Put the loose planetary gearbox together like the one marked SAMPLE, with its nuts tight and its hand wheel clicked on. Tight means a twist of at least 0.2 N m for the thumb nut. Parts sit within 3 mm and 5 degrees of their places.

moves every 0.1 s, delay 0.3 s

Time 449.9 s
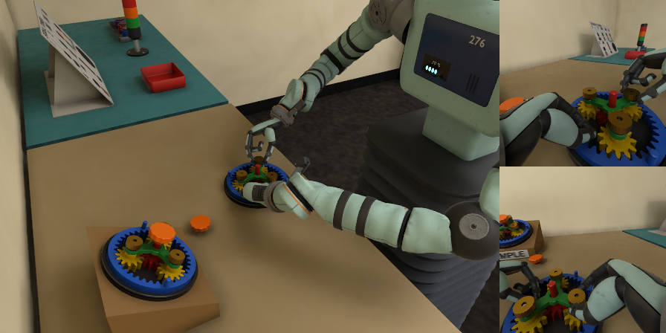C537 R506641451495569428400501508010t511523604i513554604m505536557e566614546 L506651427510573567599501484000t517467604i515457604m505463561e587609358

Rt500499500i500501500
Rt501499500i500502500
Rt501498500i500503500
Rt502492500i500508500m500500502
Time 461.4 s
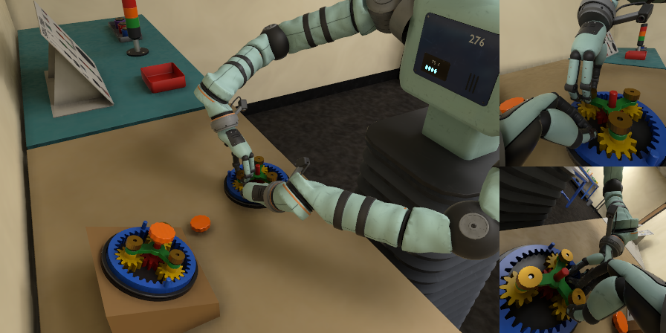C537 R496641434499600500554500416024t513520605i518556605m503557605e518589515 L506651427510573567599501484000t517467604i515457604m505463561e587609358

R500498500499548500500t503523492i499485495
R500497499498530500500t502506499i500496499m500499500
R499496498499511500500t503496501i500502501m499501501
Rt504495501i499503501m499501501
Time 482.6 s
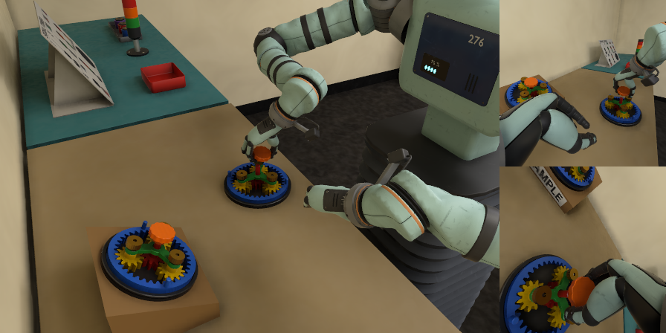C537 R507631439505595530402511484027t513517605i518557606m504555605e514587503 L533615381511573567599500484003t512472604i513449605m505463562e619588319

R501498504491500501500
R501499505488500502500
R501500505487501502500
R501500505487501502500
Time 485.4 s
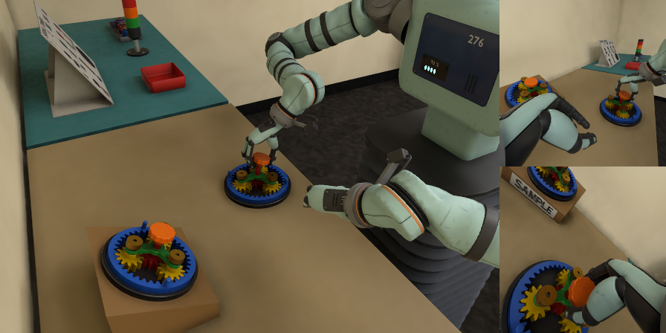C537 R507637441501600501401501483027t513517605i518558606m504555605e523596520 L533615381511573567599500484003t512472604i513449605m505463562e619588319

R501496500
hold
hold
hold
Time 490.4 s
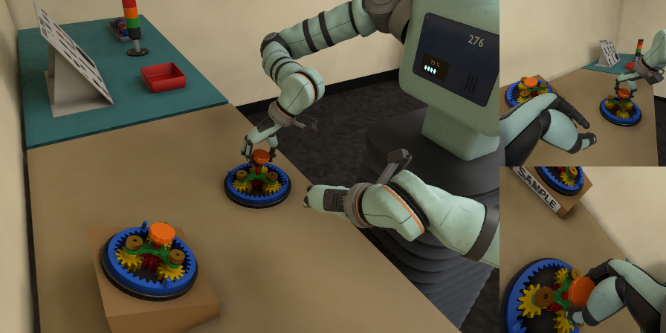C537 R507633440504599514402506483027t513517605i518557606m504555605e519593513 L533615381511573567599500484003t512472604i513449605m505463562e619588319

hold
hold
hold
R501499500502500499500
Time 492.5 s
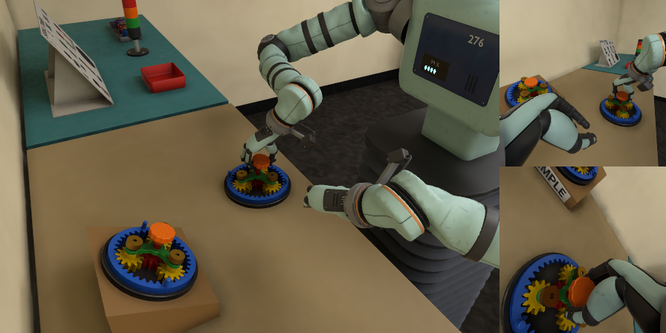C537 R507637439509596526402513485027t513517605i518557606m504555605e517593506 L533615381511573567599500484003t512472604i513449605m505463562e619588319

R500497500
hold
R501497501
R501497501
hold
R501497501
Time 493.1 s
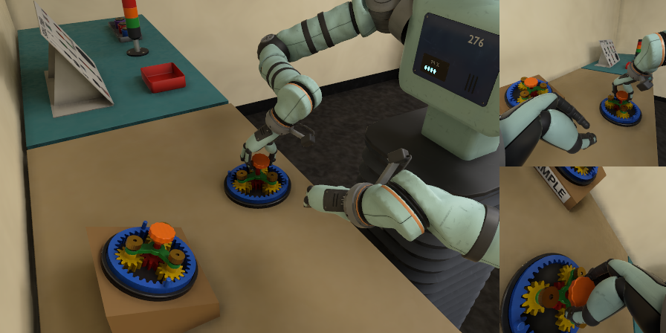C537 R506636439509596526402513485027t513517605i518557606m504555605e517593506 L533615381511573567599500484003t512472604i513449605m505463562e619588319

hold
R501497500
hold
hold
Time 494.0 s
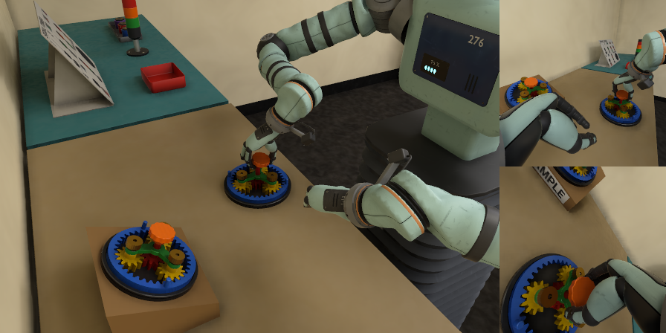C537 R507635439509596526402513485027t513517605i518557606m504555605e517592505 L533615381511573567599500484003t512472604i513449605m505463562e619588319

R501493501
R501494501
hold
hold
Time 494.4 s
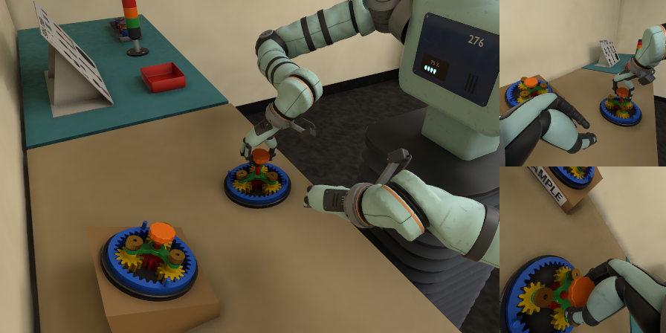C537 R506632439509596526402513485027t513517605i518557606m504555605e516590505 L533615381511573567599500484003t512472604i513449605m505463562e619588319

hold
R502499502496500501500
R503500505489501503500e511515519
R503500507485501505500
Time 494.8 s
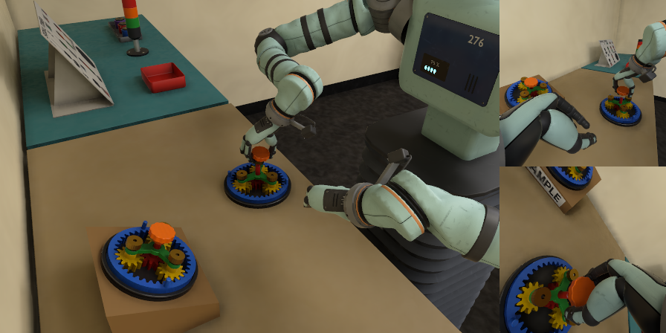C537 R506631439509596526402513485027t513517605i518557606m504555605e515589505 L533615381511573567599500484003t512472604i513449605m505463562e619588319

R503501507483501506500
R503502505487501504500
R502503502494500502500
R501504500
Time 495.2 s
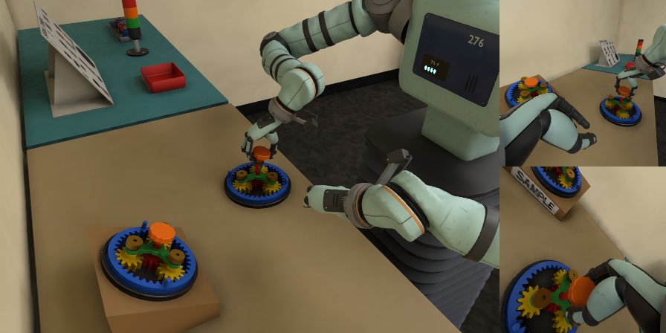C537 R507632440503600506401504484027t513517605i518557606m504555605e521595516 L533615381511573567599500484003t512472604i513449605m505463562e619588319

R501503499
R501502500
R501503501
R501503501
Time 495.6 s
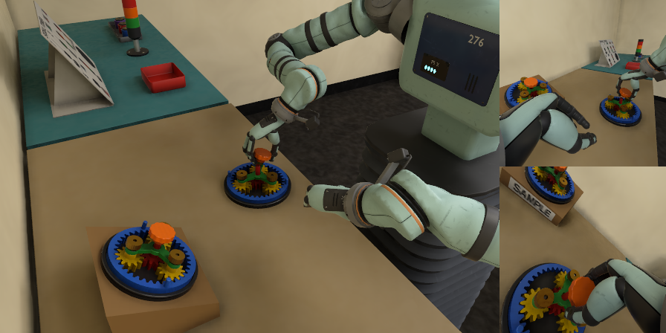C537 R507634440501600501401501484027t513517605i518557606m504555605e523596518 L533615381511573567599500484003t512472604i513449605m505463562e619588319

R501503501
R501503500
R501504500
hold
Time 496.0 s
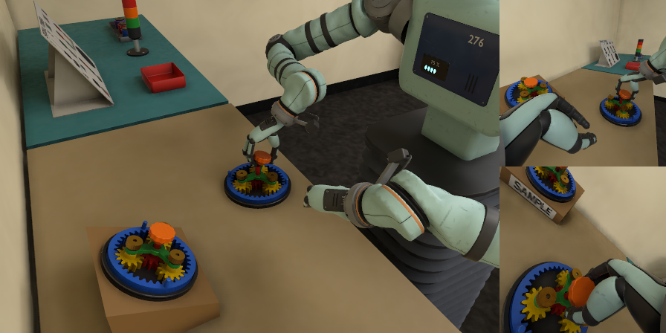C537 R507636441501600501401501484027t513517605i518557606m504555605e523597519 L533615381511573567599500484003t512472604i513449605m505463562e619588319

R502502501
hold
hold
hold
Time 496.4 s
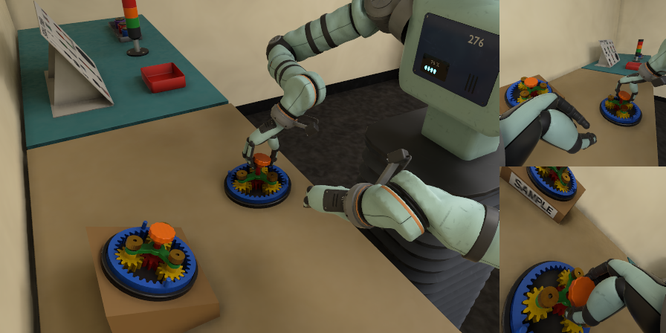C537 R507637440501600501401501484027t513517605i518558606m504555605e524598519 L533615381511573567599500484003t512472604i513449605m505463562e619588319

R500498500
hold
R499498500
R499498499
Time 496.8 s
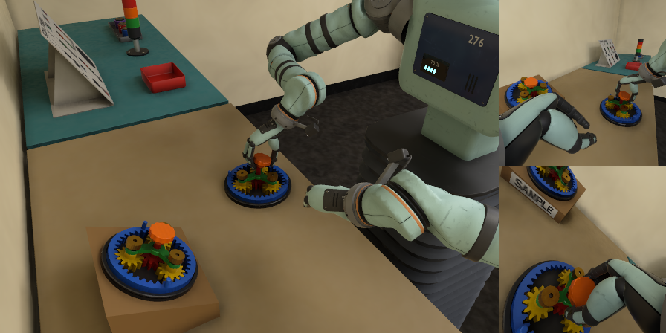C537 R507637440501600501401501484027t513517605i518558606m504555605e524598519 L533615381511573567599500484003t512472604i513449605m505463562e619588319

R498498498
R498498498
R499498498
R499498499
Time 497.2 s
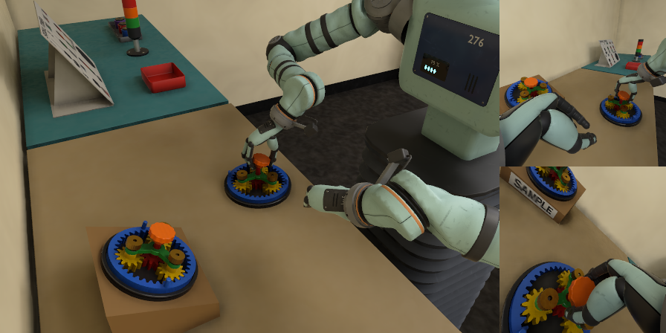C537 R506637440501600501401501484027t513517605i518557606m504555605e523598518 L533615381511573567599500484003t512472604i513449605m505463562e619588319

R498498500
hold
hold
hold
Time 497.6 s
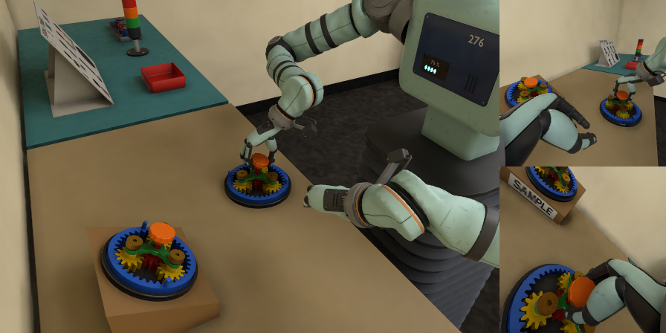C537 R506637439501600501401501484027t512516605i518557606m504555605e523597517 L533615381511573567599500484003t512472604i513449605m505463562e619588319

R500496500
R500494500
R501495501500497499500
R502497501500493498500
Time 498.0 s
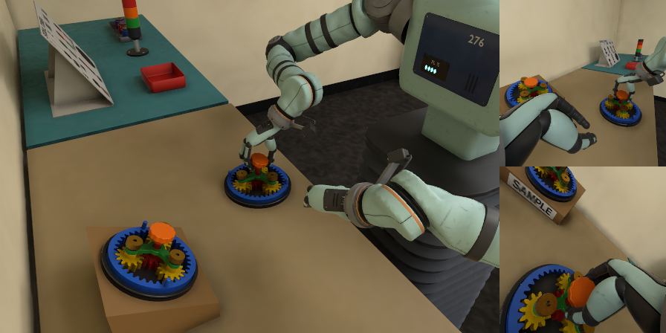C537 R505636439501600501401501484027t512516605i518556606m504555605e523597517 L533615381511573567599500484003t512472604i513449605m505463562e619588319

R502498501500491497500
R501499501501489497500
R500498501501488497500
R500498501501487496500
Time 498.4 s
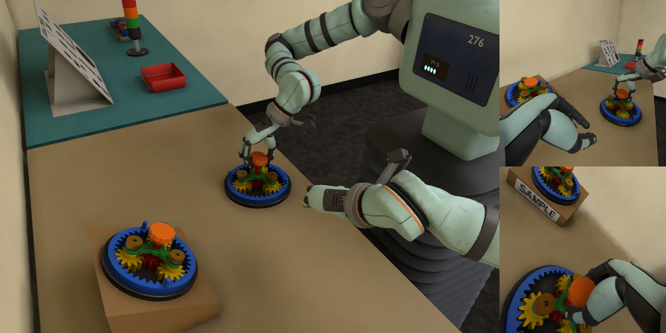C537 R505635439504600501403504476027t512516605i518557606m504555605e522595519 L533615381511573567599500484003t512472604i513449605m505463562e619588319

R500498501501486496500
R500498501501485495500
R500499501501484495500
R500498501501484495500
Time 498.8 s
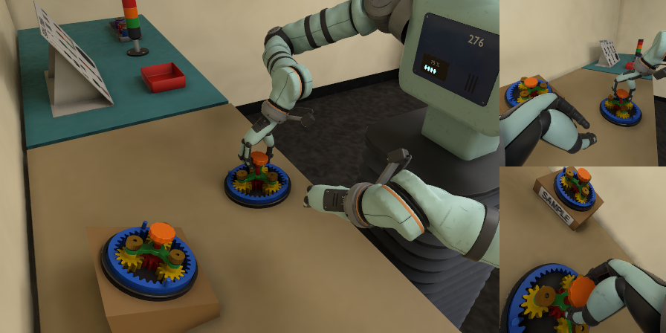C537 R505635439508600504409509459027t512516605i518557606m504555605e522593522 L533615381511573567599500484003t512472604i513449605m505463562e619588319

R500498501501484495500
R500498501501483495500
R500498501501483495500
R500498501501483495500
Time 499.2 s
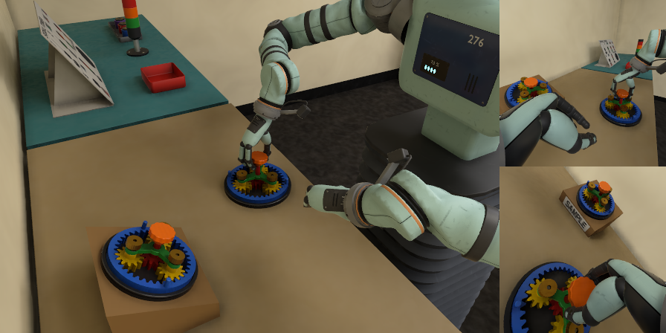C537 R505635439515598510425517436027t512516605i518557606m504555605e522588525 L533615381511573567599500484003t512472604i513449605m505463562e619588319

R500499501501484495500
R500499500501485495500
R500498500501486496500
R501498501501487496500
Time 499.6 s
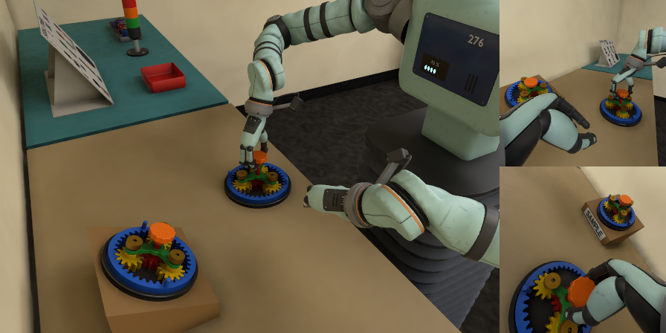C537 R505635440519597516445524420027t512516605i518557606m504555605e521586526 L533615381511573567599500484003t512472604i513449605m505463562e619588319

R501498500501488496500
R500498500501489497500
R501498500501490497500
R501499500500492498500
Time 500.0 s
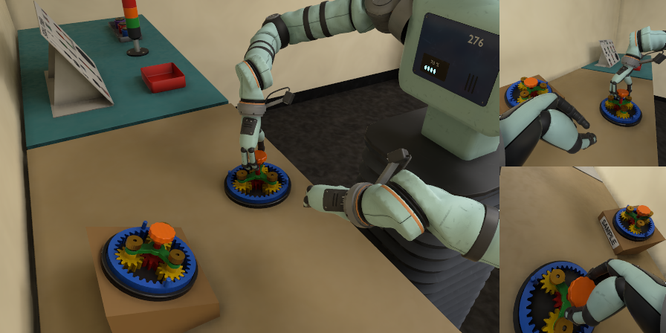C537 R505635440521596521462527412027t512516605i518557606m504555605e520585524 L533615381511573567599500484003t512472604i513449605m505463562e619588319

R500499501500496499500
hold
hold
R501498501500500500500
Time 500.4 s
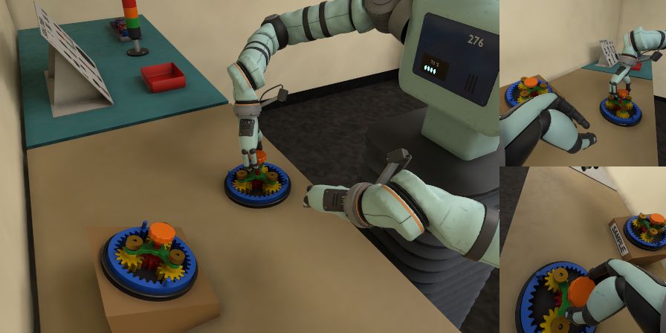C537 R504635439522595524476529407027t512516605i518557606m504555605e519585522 L533615381511573567599500484003t512472604i513449605m505463562e619588319

hold
R501499500
R501500500500500502500
R501501501499500504500
R501501501499500505500
R501501501499500505500
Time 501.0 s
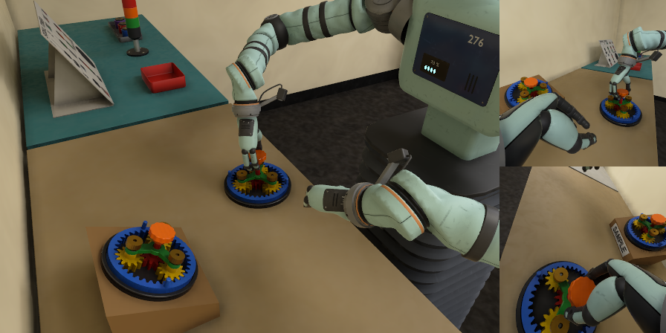C537 R504635440522595524476529407027t512516605i518557606m504555605e519585522 L533615381511573567599500484003t512472604i513449605m505463562e619588319

R501502501
R501503501
R501503501
R502502500
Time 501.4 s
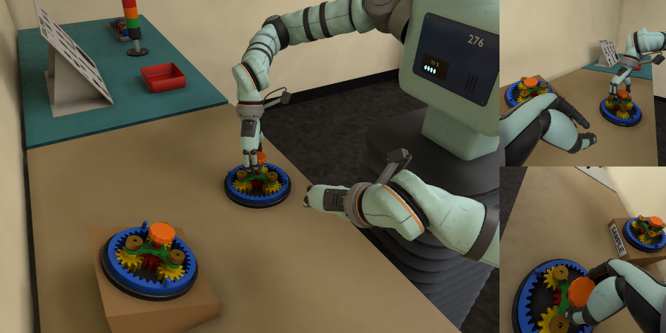C537 R504636440515596523474526407027t512516605i518557606m504555605e520586524 L533615381511573567599500484003t512472604i513449605m505463562e619588319

R502501500
R501501500
R501501500
R501501500
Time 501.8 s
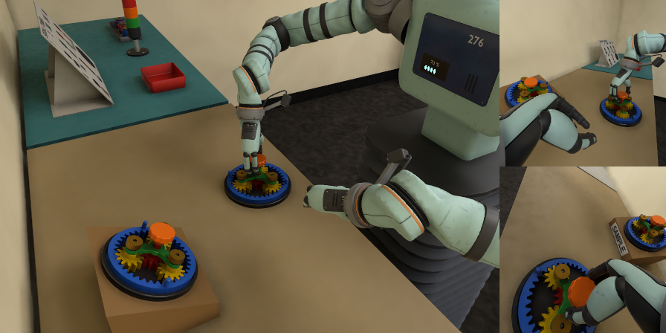C537 R504638440515596523474527407027t512516605i518557606m504555605e520586523 L533615381511573567599500484003t512472604i513449605m505463562e619588319

hold
hold
hold
Rt500501500
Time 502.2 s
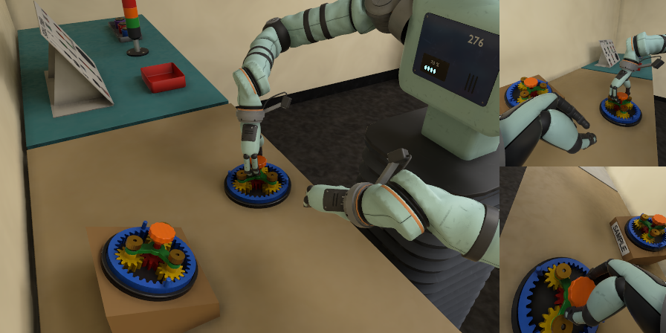C537 R504639440515596523474526407027t512516605i518557606m504555605e520587523 L533615381511573567599500484003t512472604i513449605m505463562e619588319

R501498501t500501500i500499500
Rt500499500i500501500m500501500
R501497501t500498500i500502500m500502500
Rt500497500i500503500m500503500
Rt500496500i500503500m500504500
Rt500493500i500510500m500511500
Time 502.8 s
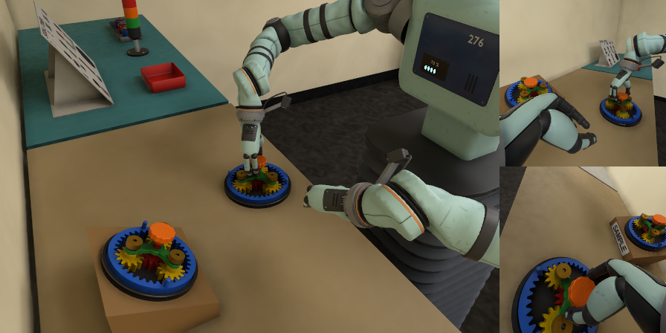C537 R504639440515596523474526407028t512516605i518557606m504555605e520587523 L533615381511573567599500484003t512472604i513449605m505463562e619588319

Rt500489500i500514500m500515500
Rt500488500i500514500m500516500
Rt500493500
hold
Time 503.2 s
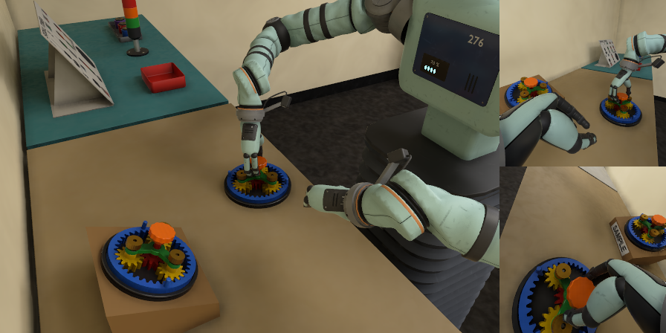C537 R504639440515596523474526407041t512510605i518565606m504564605e520587524 L533615381511573567599500484003t512472604i513449605m505463562e619588319

hold
R501498500498499502500t501501500
R501497500496499503500
R502495500494499504500
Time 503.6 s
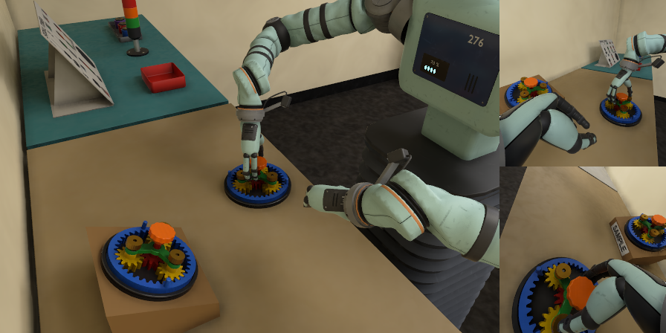C537 R504639440515596523474526407062t512501605i518576606m503576605e520587524 L533615381511573567599500484003t512472604i513449605m505463562e619588319

R502493500492499506500
R503492500490499506500
R503491500490498506500
R502493501491498506500
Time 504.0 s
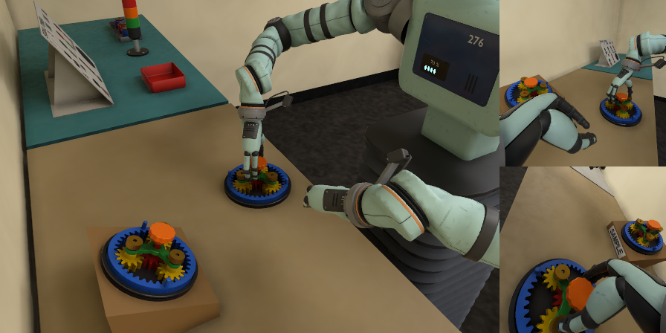C537 R504638440511598518474520405062t513502605i518576606m503577605e522587526 L533615381511573567599500484003t512472604i513449605m505463562e619588319

R502495501493499504500
hold
R501498500499500501500
hold
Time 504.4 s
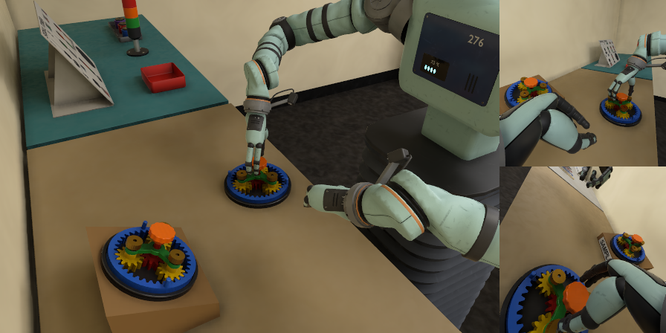C537 R505634439500600503476503403062t513502605i518576606m503577605e527589533 L533615381511573567599500484003t512472604i513449605m505463562e619588319

hold
R502499500i500499500m500497500
R502500500500500499500t500506500i500494500m500492500
Rt500510500i500490500m500488500
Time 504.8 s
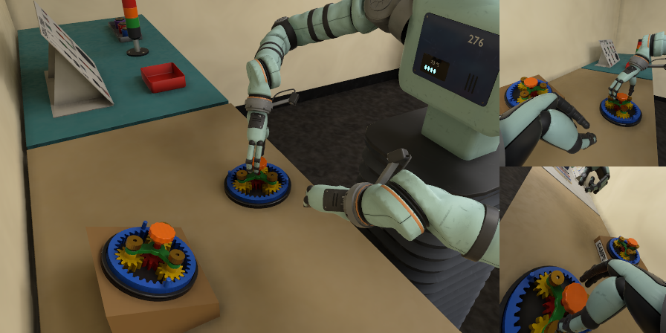C537 R505634439499600501476500403062t513502605i518576606m503577605e527589533 L533615381511573567599500484003t512472604i513449605m505463562e619588319

R501500499i500490500m500488500
Rt500509500i500490500m500489500
Rt500509500i500494500m500495500
R501498501t500498499i500498499m500499499
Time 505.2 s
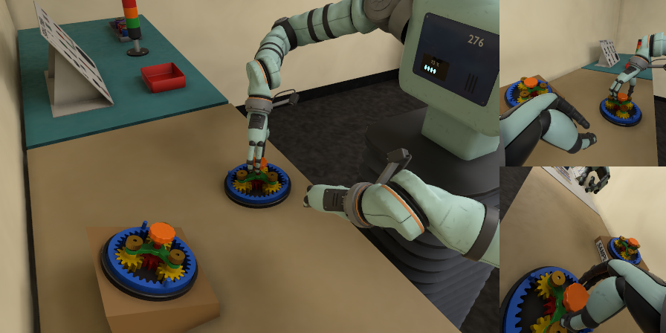C537 R505634439500600501476501403047t513509605i518569606m504567606e527590533 L533615381511573567599500484003t512472604i513449605m505463562e619588319

Rt500504499i500496499m500498499
Rt500510498i500492498m500496498
Rt500515498i500491499m500495499
Rt500509499i500494499m500496499
